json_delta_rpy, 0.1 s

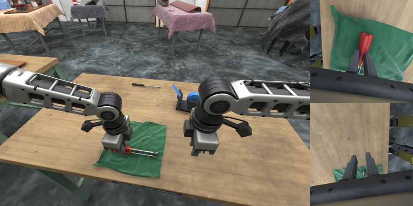R 331 -108 951, 0 0 -100, -100 5 0, 22. L 362 134 879, -1 0 -100, 99 -12 -1, 13. Base. Camera 123 4 1327, 73 3 -68, 5 -100 0

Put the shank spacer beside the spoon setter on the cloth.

{"left": {"rotation": {"roll": 0.0, "pitch": 0.0, "yaw": -0.2}, "grip": 0.25}}
